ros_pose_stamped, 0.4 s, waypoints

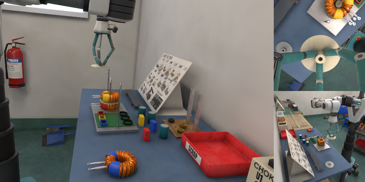R 474 25 211, 1 1 -100, -100 9 -1, 18, tips 0 -13 199, 13 8 199, -15 9 199. Base. Camera 97 -971 373, 50 82 -27, 86 -50 9
pose: {position: {x: 0.4738, y: 0.0251, z: 0.2115}, orientation: {x: -0.676, y: 0.737, z: 0.001, w: 0.006}}
gripper: {position: 0.0178}
thumb: {thumb_x: 0.0000, thumb_y: -0.0127, thumb_z: 0.1985}
index: {index_x: 0.0133, index_y: 0.0081, index_z: 0.1991}
middle: {middle_x: -0.0151, middle_y: 0.0091, middle_z: 0.1993}
base: {forward: 0.0000, left: 0.0000, turn_left: 0.000}

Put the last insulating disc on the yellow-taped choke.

pose: {position: {x: 0.4699, y: -0.0874, z: 0.2400}, orientation: {x: -0.676, y: 0.737, z: 0.001, w: 0.001}}
gripper: {position: 0.0032}
thumb: {thumb_x: 0.0000, thumb_y: -0.0047, thumb_z: 0.1965}
index: {index_x: 0.0003, index_y: 0.0021, index_z: 0.1951}
middle: {middle_x: -0.0011, middle_y: -0.0004, middle_z: 0.1938}
base: {forward: 0.0000, left: -0.0001, turn_left: 0.000}
